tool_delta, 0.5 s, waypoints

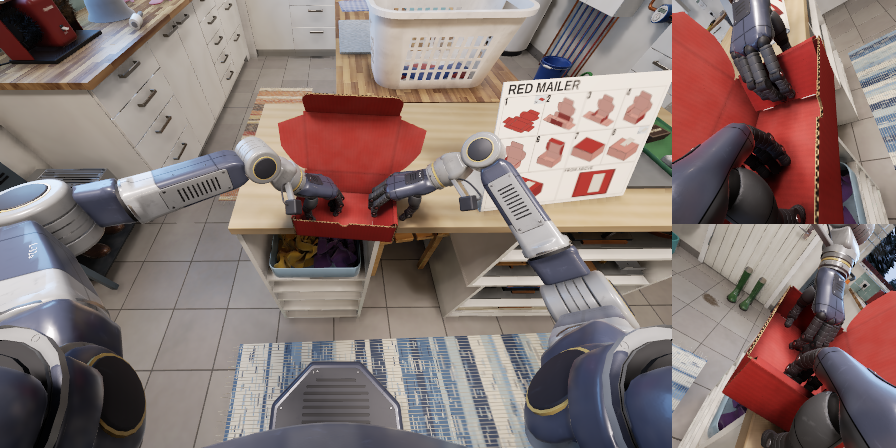R 137 495 385, -14 99 1, -98 -14 11, 57, tips 15 16 125, 21 87 125, 4 88 125, -13 85 121, -28 80 110. L -31 507 393, 1 100 0, -91 1 -42, 45, tips 15 -17 124, 21 -77 126, 4 -76 125, -12 -77 121, -28 -79 109. Base. Head 0 54. Camera 1425, 0 81 58, 100 0 0

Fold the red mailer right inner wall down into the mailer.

R487490505523500498494t500506500i500499500m500499500r500499500l500501500 L500502509499500500498t501499500i500501500m500499501r500500500 B500500500
